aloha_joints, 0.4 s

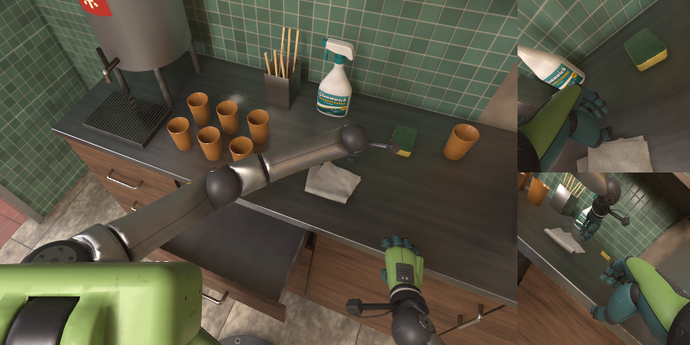R joints 35 73 -60 131 9 -37 65, 486 -210 969, 42 17 -89, 82 35 45, 49, tips 15 15 125, 22 79 125, 4 79 126, -13 79 122, -28 82 109. L joints 69 -6 -59 40 20 -74 60, 747 -3 937, -1 0 -100, -95 -30 1, 24, tips 15 -27 124, 21 -66 125, 4 -67 125, -13 -67 122, -28 -69 109. Camera 109 -160 1771, 44 36 -82, 55 -83 -7
[1.203, -0.099, -1.022, 0.703, 0.347, -1.289, 1.039, 0.25, 0.015, -0.027, 0.124, 0.021, -0.066, 0.125, 0.004, -0.067, 0.125, -0.013, -0.067, 0.122, -0.028, -0.069, 0.109, 0.618, 1.266, -1.047, 2.291, 0.149, -0.651, 1.134, 0.51, 0.015, 0.015, 0.125, 0.022, 0.079, 0.125, 0.004, 0.079, 0.126, -0.013, 0.079, 0.122, -0.028, 0.082, 0.109]

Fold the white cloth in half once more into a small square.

[1.233, -0.049, -1.094, 0.788, 0.427, -1.334, 1.075, 0.25, 0.015, -0.028, 0.124, 0.021, -0.067, 0.125, 0.004, -0.067, 0.125, -0.013, -0.067, 0.121, -0.027, -0.069, 0.109, 0.618, 1.266, -1.046, 2.291, 0.149, -0.651, 1.134, 0.51, 0.015, 0.015, 0.125, 0.021, 0.078, 0.125, 0.004, 0.079, 0.126, -0.013, 0.079, 0.122, -0.028, 0.081, 0.109]
